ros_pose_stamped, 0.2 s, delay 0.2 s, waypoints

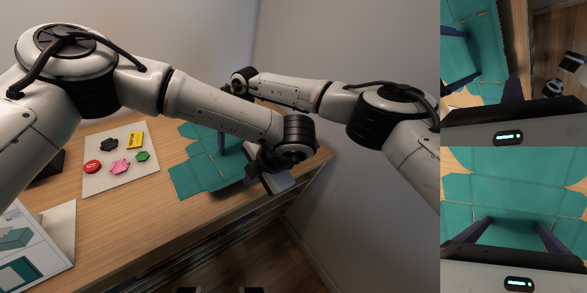R 579 -67 15, 0 0 -100, 47 -88 0, 128. L 402 -82 56, 26 14 -96, -84 -45 -30, 0. Base. Head 0 49. Camera 145 0 497, 66 0 -75, 0 -100 0
right_pose: {position: {x: 0.5791, y: -0.0666, z: 0.0148}, orientation: {x: 0.971, y: 0.241, z: -0.001, w: 0.001}}
right_gripper: {position: 0.1279}
left_pose: {position: {x: 0.4022, y: -0.0816, z: 0.0558}, orientation: {x: -0.849, y: 0.507, z: -0.078, w: 0.128}}
left_gripper: {position: 0.0000}
base: {forward: 0.0000, left: 0.0000, turn_left: 0.000}
head: {pan: 0.001, tilt: 0.849}

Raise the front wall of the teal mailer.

right_pose: {position: {x: 0.5734, y: -0.0695, z: -0.0026}, orientation: {x: 0.970, y: 0.241, z: -0.017, w: 0.005}}
right_gripper: {position: 0.1280}
left_pose: {position: {x: 0.4530, y: -0.0541, z: 0.0663}, orientation: {x: -0.850, y: 0.504, z: -0.079, w: 0.134}}
left_gripper: {position: 0.0003}
